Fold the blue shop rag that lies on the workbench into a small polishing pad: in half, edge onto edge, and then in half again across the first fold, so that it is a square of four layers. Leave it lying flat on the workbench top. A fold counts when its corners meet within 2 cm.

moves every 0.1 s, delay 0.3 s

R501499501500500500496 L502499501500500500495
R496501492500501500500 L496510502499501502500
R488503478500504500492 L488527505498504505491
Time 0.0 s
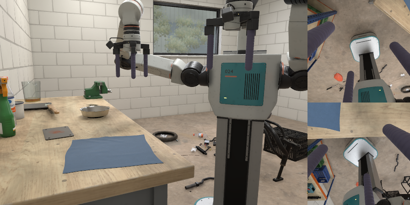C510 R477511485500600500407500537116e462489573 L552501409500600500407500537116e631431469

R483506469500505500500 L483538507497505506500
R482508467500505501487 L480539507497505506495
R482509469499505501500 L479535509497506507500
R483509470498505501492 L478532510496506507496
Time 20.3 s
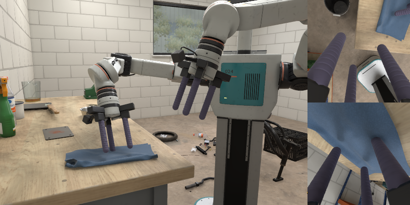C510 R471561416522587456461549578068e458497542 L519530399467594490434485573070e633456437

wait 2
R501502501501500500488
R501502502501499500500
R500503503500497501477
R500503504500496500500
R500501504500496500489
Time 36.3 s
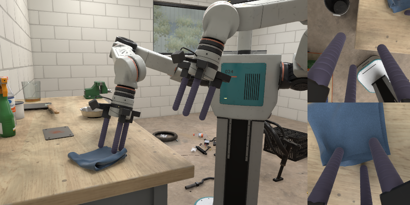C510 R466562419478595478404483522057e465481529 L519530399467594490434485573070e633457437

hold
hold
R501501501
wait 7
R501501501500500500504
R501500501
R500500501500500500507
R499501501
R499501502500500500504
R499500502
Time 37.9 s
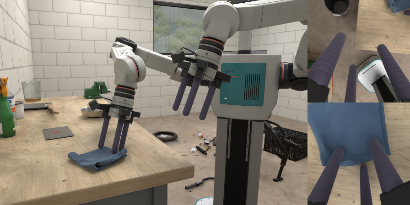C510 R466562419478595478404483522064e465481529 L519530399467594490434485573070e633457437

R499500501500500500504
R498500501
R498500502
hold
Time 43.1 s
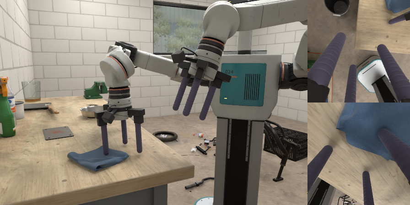C510 R475563424506600500416505446102e466486521 L519530399467594490434485574070e633457437

hold
R502501501
hold
R502501501501500500500
R502499501505500502500
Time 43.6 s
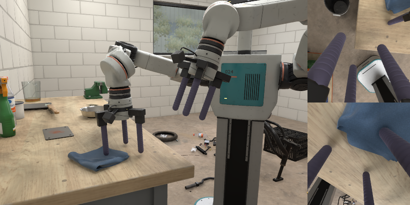C510 R475563424506600500416505446102e466486521 L519530399467594490434485574070e633457437

R502497500507500504500
R502494500506500504500
R501490502504500503500
R501484502502500501500
R501479501500502500500
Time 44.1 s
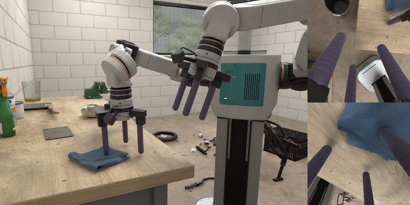C510 R475563423502600506416505446102e468484517 L519530399467594490434485573070e633457437

R503475500498505500500
R505470499496507501500e500492507
R508463498493511501500
R508467499493510500500
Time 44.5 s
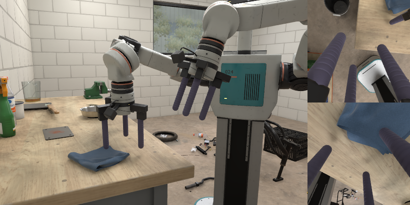C510 R475557424500600509415505448102e470480516 L519530399467594490434485574070e633457437

R505482500497505500500
hold
hold
hold
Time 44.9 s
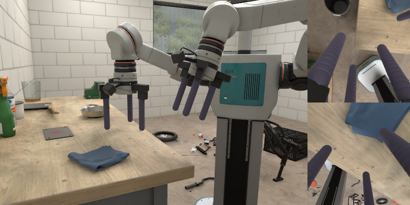C510 R478543423500600500409500460102e470475521 L519530399467594490434485574070e633456437

R498507507500493499490
R494515512501486498480
R492519513502484498500
R494519510502484498482
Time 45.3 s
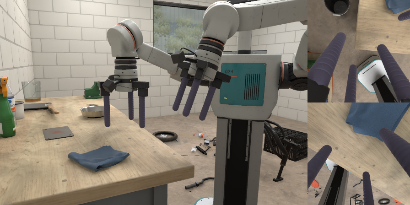C510 R478543422500600500408500461102e470474521 L519530399467594490434485573070e633456437

R497518508502484498500
R498517506501485498497e495517497
R500517504501489499500
R500517502501493500500
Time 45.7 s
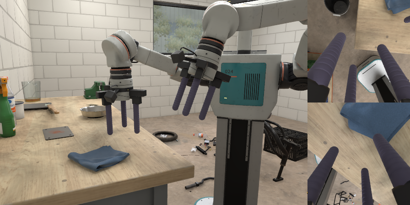C510 R474551427503600503420504441072e467480524 L519530399467594490434485574070e633456437

R501515501500497500500
R502513501
R501509501
R501506500
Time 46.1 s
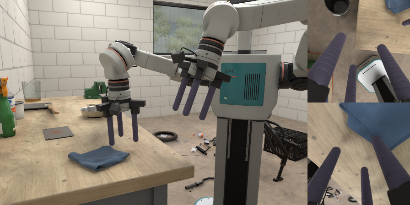C510 R474559429504600506432507427069e465485523 L519530399467594490434485573070e633456437

hold
hold
R501500501
hold
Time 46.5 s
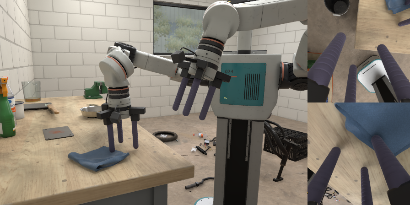C510 R474564429504600505432507427069e465487523 L519530399467594490434485573070e633456437

hold
hold
hold
R501501501
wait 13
R501501501501500500504
R501501502
R501501503500500500505
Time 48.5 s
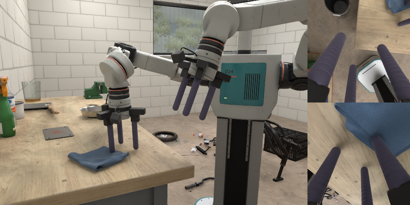C510 R474564429504600505432507427069e465487523 L519530399467594490434485574070e633456437

R501502503
R501501503501500500505
R500501504
hold
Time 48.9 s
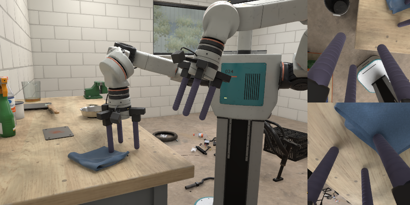C510 R474564429505600505432506427076e464487524 L519530399467594490434485574070e633456437

hold
R501500502
R501495502
R501488502
R502481501
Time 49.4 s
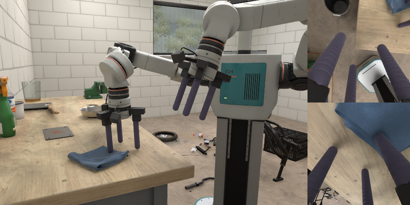C510 R473564430505600505432507427081e464487524 L519530399467594490434485573070e633456437

R502477501500502501508
R505475500499507501500
R508472498498511502512e504489499
R512467497498513503500e506486497
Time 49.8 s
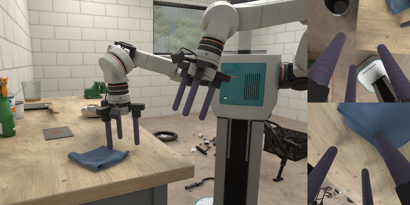C510 R473558430504600505432507427081e465484525 L519530399467594490434485574070e633456437

R516463496498514502508e508482496
R520459495498514502500
R521460495499513502500
R514474497
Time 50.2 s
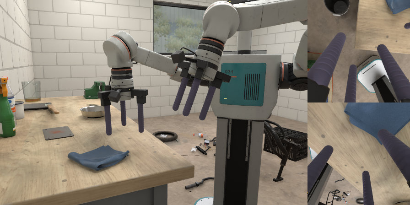C510 R476548429502600502422503438096e466479526 L519530399467594490434485573070e633457437

R505492499500502500500
hold
hold
hold
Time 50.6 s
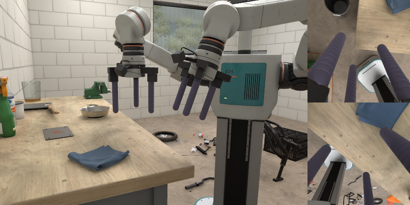C510 R484532427500600500412500453105e471469525 L520530399467594490434485573070e633456437

hold
R502498501
hold
hold
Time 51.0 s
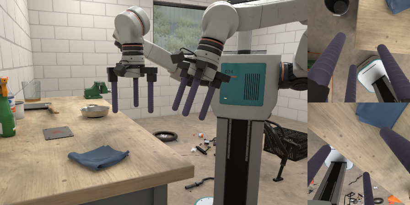C510 R483533427500600500412500453105e471470525 L519530399467594490434485574070e633456437

hold
hold
hold
hold
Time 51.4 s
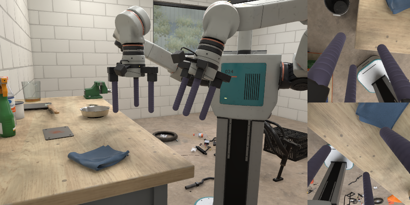C510 R483533427500600500412500453105e471470525 L519530399467594490434485573070e633456437

hold
hold
hold
hold
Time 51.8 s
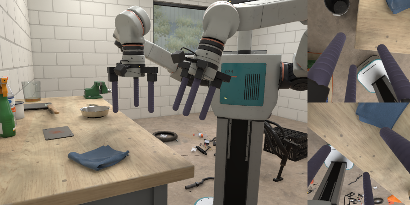C510 R483533427500600500412500453105e471470525 L519530399467594490434485573070e633456437

done
